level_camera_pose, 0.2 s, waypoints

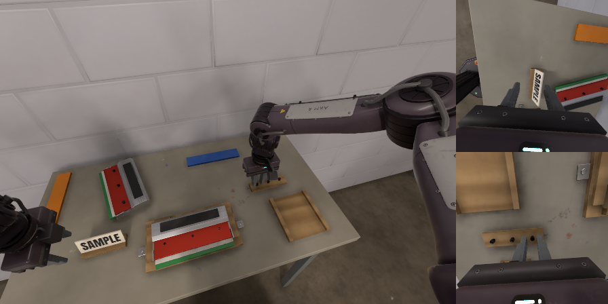R 109 591 427, 0 100 0, -96 0 -28, 20. L -397 504 171, -4 99 15, -28 -16 95, 50. Base. Camera 628, 0 72 70, 100 0 0
R527648357500600500404500472020 L401626293496599515472484595050 B500500500

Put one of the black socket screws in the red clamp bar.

R527649357500600500404500472020
